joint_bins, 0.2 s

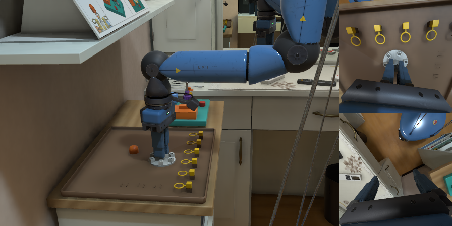R joints 35 -6 118 0 -112 -35, 334 -391 157, 0 0 -100, 0 100 0, 94. L joints 16 -4 93 0 -90 -11, 399 306 33, 0 0 -100, -8 100 0, 14. Torso joints 845. Base. Camera -92 1110 481, 47 -81 -34, -87 -48 -5

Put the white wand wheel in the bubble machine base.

128 128 128 128 128 128 255 128 128 128 128 128 128 1 128 128 128 128
